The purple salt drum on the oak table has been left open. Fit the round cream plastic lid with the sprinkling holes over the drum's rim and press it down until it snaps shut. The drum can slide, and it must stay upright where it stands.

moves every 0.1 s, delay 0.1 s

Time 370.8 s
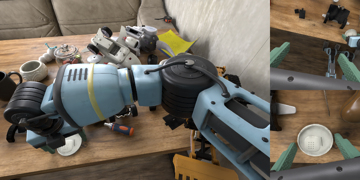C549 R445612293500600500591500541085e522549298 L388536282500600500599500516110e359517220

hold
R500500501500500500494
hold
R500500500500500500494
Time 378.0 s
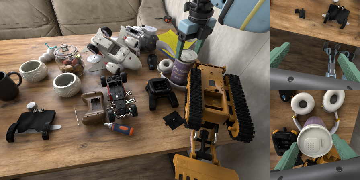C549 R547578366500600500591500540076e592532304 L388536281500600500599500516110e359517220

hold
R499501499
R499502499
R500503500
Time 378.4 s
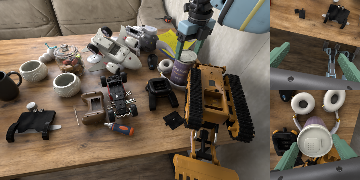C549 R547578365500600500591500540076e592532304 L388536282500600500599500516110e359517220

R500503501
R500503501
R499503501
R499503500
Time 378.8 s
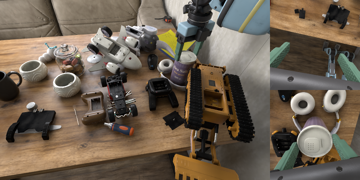C549 R547580366500600500592500540076e592533304 L388536282500600500599500516110e359517220

R500503500
R500504500
R501505500
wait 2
R501506499500500500490
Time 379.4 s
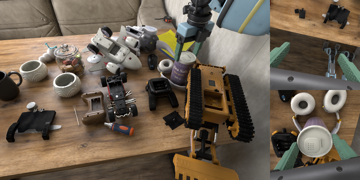C549 R547580366500600500591500540076e592533304 L388536282500600500599500516110e359517220

R501507499
R501508500
R501509500
R502510500 L500500501
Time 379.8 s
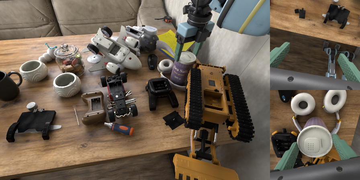C549 R547580366500600501591500540076e592533304 L388536282500600500599500516110e359517220

R502511500
R502513500
hold
R502514500
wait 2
R502515499
hold
R501517499
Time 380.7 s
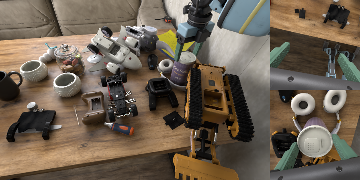C549 R547580366499600502591500540076e593534304 L388536282500600500599500516110e359517220

hold
R502518499
R502519499
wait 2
R501517499
R501514499
R501511498
R501507498
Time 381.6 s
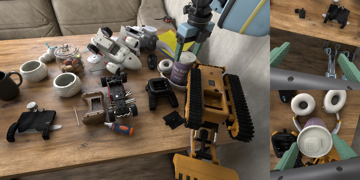C549 R547580366499600502591500540076e593534304 L388536282500600500599500516110e359517220

R500504498
R500501498
R499499499
R499498499
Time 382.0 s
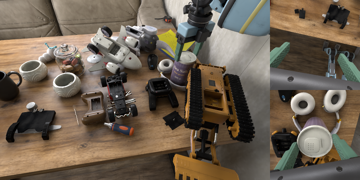C549 R547580365500600501592500540076e593533304 L388536281500600500599500516110e359517220

R499496500
hold
R500496500
hold
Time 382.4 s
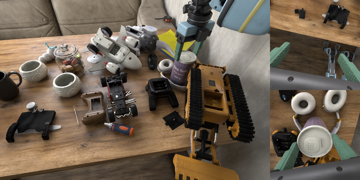C549 R547579365500600500591500540076e592533304 L388536281500600500599500516110e359517220

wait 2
R500500500
R500501500
R500501500
R500501500
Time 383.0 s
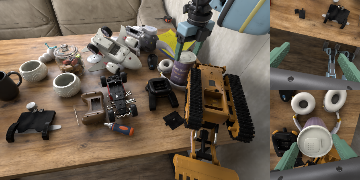C549 R547580365500600500591500540076e592533304 L388536282500600500599500515110e359517220

hold
hold
R500499500500500500516
hold
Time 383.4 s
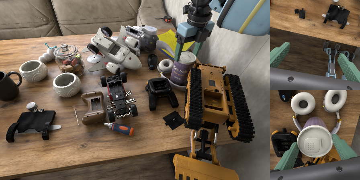C549 R547580365500600500591500540077e592533304 L388536282500600500599500516110e359517220

hold
R500501500
hold
R500497500
R500493499500500500506
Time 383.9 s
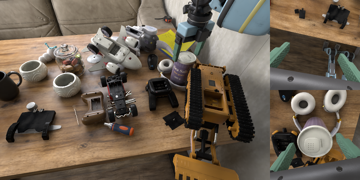C549 R547580365500600500591500540092e592533304 L388536282500600500599500516110e359517220

R501488499
R501486499500500500509
R500484499
R500483497500500500505
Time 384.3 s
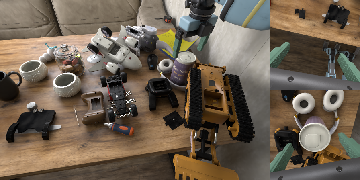C549 R547573365500600500591500540103e592530303 L388536282500600500599500516110e359517220

R501480497
R502480497
R501481495
R500481494
